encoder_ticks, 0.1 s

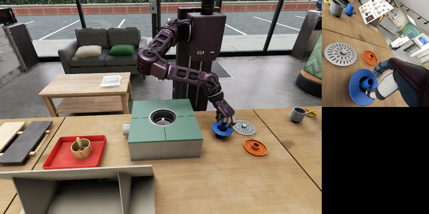R joints 78 34 -102 113 43 -52 54, 463 4 69, 0 0 -100, 75 66 0, 37, tips 13 15 104, 20 64 105, 5 64 105, -8 34 55, -18 33 50. Torso joints 724. Base. Camera 1027 -313 567, -82 6 -57, 8 100 -1
2934,2439,890,3336,2536,1459,2665,37,13,15,104,20,64,105,5,64,105,-8,34,55,-18,33,50,724,0,0,2048

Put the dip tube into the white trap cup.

2921,2438,888,3328,2522,1466,2666,32,13,20,104,20,61,105,5,62,105,-8,33,55,-18,33,49,724,0,0,2048
